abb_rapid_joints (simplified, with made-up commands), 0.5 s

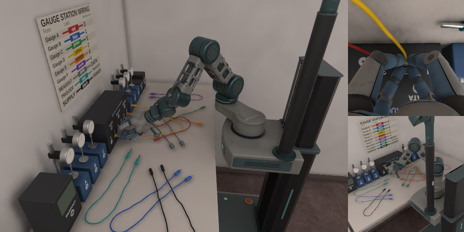R joints 53 -98 35 117 36 -13 -5, 641 84 920, 81 1 -59, 41 71 58, 11, tips 0 -15 158, 15 0 158, 0 15 158, -15 0 157. Torso joints 590. Base. Camera 287 956 1566, 11 -85 -52, -99 -13 0
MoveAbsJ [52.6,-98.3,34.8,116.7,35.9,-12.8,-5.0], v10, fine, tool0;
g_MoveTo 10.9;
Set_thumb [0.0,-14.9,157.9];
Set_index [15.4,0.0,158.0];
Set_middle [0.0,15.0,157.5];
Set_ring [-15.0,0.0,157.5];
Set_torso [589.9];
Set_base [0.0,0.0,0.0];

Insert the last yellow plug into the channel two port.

MoveAbsJ [52.3,-97.3,35.3,115.9,35.3,-12.9,-5.8], v10, fine, tool0;
g_MoveTo 0.0;
Set_thumb [0.0,8.8,143.8];
Set_index [-18.5,0.0,134.1];
Set_middle [0.0,-17.9,135.2];
Set_ring [17.7,0.0,135.2];
